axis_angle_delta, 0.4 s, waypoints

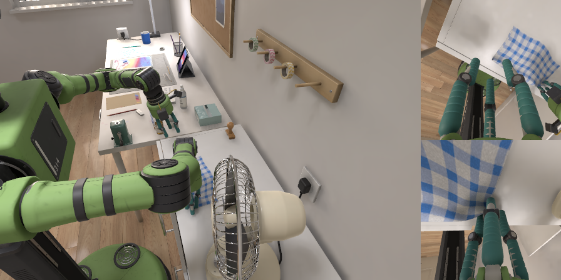R 437 -45 17, -4 -26 -97, 78 -61 13, 27. L 427 236 147, 21 1 -98, 86 -47 18, 42. Camera 373 -543 739, 20 74 -65, 96 -28 -2

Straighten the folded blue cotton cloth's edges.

right position: 2.3 -0.1 -0.2; rotation: -0.55 0.84 -0.01 0.2; gripper: 2.7
left position: 0.1 0.0 0.0
